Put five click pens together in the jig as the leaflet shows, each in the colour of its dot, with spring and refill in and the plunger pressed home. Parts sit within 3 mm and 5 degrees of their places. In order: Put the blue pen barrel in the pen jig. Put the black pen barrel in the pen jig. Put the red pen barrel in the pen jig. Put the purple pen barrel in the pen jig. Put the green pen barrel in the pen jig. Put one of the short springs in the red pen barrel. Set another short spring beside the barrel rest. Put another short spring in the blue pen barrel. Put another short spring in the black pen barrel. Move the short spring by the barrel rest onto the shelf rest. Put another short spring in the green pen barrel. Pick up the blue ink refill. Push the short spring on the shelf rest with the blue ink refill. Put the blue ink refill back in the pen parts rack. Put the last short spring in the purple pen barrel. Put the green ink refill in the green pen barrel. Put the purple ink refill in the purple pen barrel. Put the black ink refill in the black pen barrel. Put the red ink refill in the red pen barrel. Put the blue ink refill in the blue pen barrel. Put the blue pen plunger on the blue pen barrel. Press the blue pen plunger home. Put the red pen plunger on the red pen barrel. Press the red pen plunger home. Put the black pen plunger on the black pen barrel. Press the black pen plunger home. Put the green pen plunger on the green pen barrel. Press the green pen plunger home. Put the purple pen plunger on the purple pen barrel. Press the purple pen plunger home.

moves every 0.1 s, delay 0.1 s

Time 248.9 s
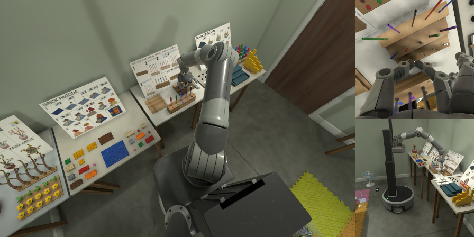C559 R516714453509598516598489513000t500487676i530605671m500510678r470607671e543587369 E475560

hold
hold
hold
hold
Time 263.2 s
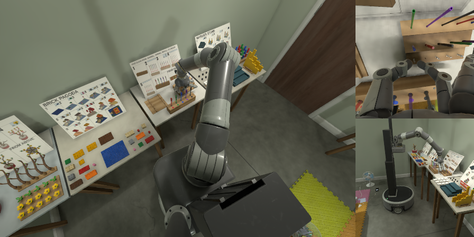C559 R509719448503598518588489546010t500482676i530623659m500516678r470622659e545587369 E475560

R500509500
R499507499
R499505499
R499503501
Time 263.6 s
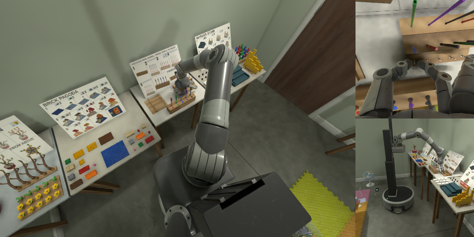C559 R509723448503598518588489546010t500482676i530623659m500516678r470622659e544590370 E475560

hold
hold
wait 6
Rt500506500i500502498m500495500r500503498
hold
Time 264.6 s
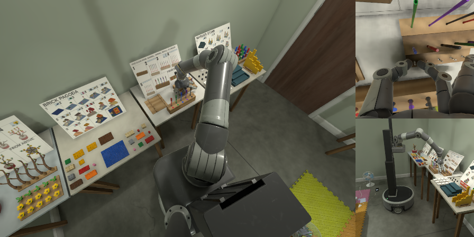C559 R509723448503598518588489546010t500482676i530623659m500516678r470622659e544590370 E475560

Rt500506500m500495500
Rt500506500m500494500
Rt500502499m500497499
Rt500504498i500500499m500493497r500495504
